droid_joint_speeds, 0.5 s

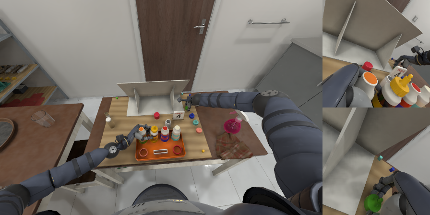R joints 75 33 -116 67 43 -35 81, 661 -253 29, 0 0 -100, 99 -14 0, 29, tips 15 24 124, 24 67 125, 6 67 125, -10 40 63, -21 39 56. L joints 21 43 -67 100 98 5 19, 450 25 89, 1 -93 -36, -100 -1 0, 31, tips 16 -15 124, 21 -63 125, 3 -61 125, -12 -54 120, -28 -59 109. Torso joints 744. Base. Camera 126 -6 700, 63 -6 -77, -9 -100 0

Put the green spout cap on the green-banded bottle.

[0.00, 0.00, 0.00, 0.00, 0.00, 0.00, 0.00, 0.86, 0.000, 0.000, 0.000, 0.000, -0.005, 0.000, 0.001, -0.003, -0.001, 0.000, 0.002, -0.009, -0.001, 0.002, -0.006, 0.00, 0.01, 0.01, 0.01, -0.01, -0.01, 0.01, 0.82, 0.000, 0.000, 0.000, 0.000, 0.000, 0.000, 0.001, -0.003, 0.001, 0.000, 0.000, 0.000, 0.002, 0.001, 0.000, 0.000, 0.000, 0.000, 0.000]
